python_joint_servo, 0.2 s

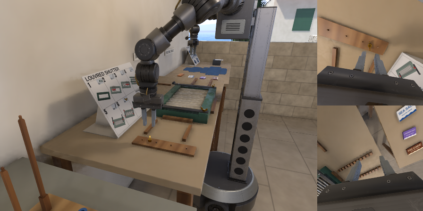R joints 96 75 -111 120 -76 -6 -29, 371 -472 240, 0 0 -100, -29 -96 0, 54. L joints 62 80 -105 71 -48 8 1, 313 706 92, 0 -1 -100, 99 11 0, 25. Torso joints 944. Base. Camera 31 1357 446, 32 -87 -37, -94 -35 0
right.servo_j([1.680, 1.310, -1.929, 2.100, -1.332, -0.103, -0.503])
right.gripper.move(0.054)
left.servo_j([1.082, 1.400, -1.834, 1.245, -0.836, 0.146, 0.021])
left.gripper.move(0.025)
torso.move(0.944)
base.move(0.000, 0.000, 0.000)

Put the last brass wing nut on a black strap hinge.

left.servo_j([1.072, 1.398, -1.830, 1.202, -0.835, 0.175, 0.043])
